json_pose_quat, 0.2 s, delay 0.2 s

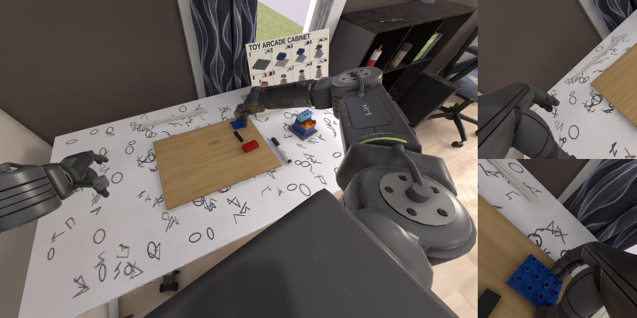R 609 -382 731, 0 0 -100, 99 -17 0, 44, tips 13 10 105, 21 67 106, 6 67 105, -8 34 51, -17 34 46. L 478 122 904, 17 -3 -99, -97 17 -17, 81, tips 12 8 104, 20 -86 105, 5 -87 105, -9 -34 55, -18 -33 50. Base. Head -33 55. Camera 114 -39 1284, 48 -32 -82, -55 -84 0
{"right": {"position": [0.609, -0.382, 0.731], "rotation": [0.001, 0.763, 0.646, 0.000], "gripper": 0.044, "thumb": [0.013, 0.010, 0.105], "index": [0.021, 0.067, 0.106], "middle": [0.006, 0.067, 0.105], "ring": [-0.008, 0.034, 0.051], "little": [-0.017, 0.034, 0.046]}, "left": {"position": [0.478, 0.122, 0.904], "rotation": [0.055, -0.642, 0.762, -0.067], "gripper": 0.081, "thumb": [0.012, 0.008, 0.104], "index": [0.020, -0.086, 0.105], "middle": [0.005, -0.087, 0.105], "ring": [-0.009, -0.034, 0.055], "little": [-0.018, -0.033, 0.050]}, "base": [0.000, 0.000, 0.000], "head": [-0.578, 0.953]}

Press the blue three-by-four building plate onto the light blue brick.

{"right": {"position": [0.578, -0.417, 0.728], "rotation": [-0.004, 0.766, 0.643, -0.002], "gripper": 0.030, "thumb": [0.013, 0.014, 0.105], "index": [0.020, 0.064, 0.106], "middle": [0.005, 0.065, 0.105]}, "left": {"thumb": [0.013, 0.008, 0.104], "index": [0.020, -0.085, 0.105]}}
